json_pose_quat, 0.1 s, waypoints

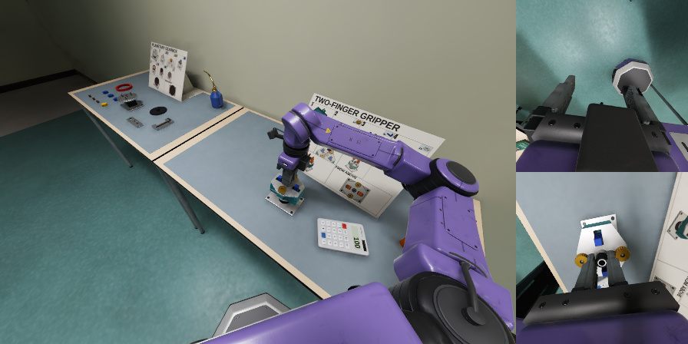R 450 -212 921, 0 0 -100, 60 -80 -1, 21. L 399 481 1074, 0 0 -100, 0 -100 0, 94. Base. Head -15 48. Camera 126 -20 1359, 65 -17 -74, -26 -97 0
{"right": {"position": [0.450, -0.212, 0.921], "rotation": [0.002, -0.948, -0.317, 0.001], "gripper": 0.021}, "left": {"position": [0.399, 0.481, 1.074], "rotation": [0.002, 1.000, 0.000, 0.000], "gripper": 0.094}, "base": [0.000, 0.000, 0.000], "head": [-0.262, 0.838]}

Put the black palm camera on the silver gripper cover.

{"right": {"position": [0.450, -0.212, 0.916], "rotation": [0.005, -0.948, -0.317, 0.003], "gripper": 0.000}, "left": {"position": [0.398, 0.481, 1.074], "rotation": [0.002, 1.000, 0.004, 0.000]}, "head": [-0.257, 0.842]}
